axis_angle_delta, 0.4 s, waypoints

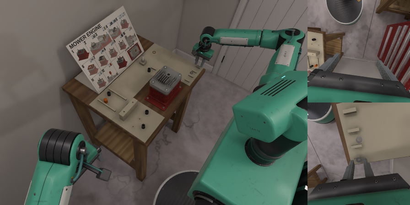R 448 -587 36, 0 0 -100, 100 1 0, 26. L 420 297 330, 0 0 -100, 0 100 0, 110. Base. Camera 181 337 971, 29 -47 -83, -82 -58 4

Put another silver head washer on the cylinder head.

right position: 0.1 0.0 -1.6; rotation: -0.60 0.00 -0.80 0.6
left position: 0.0 0.1 0.0; rotation: -0.58 -0.81 0.07 0.1
base: 0.1 0.0 0.0
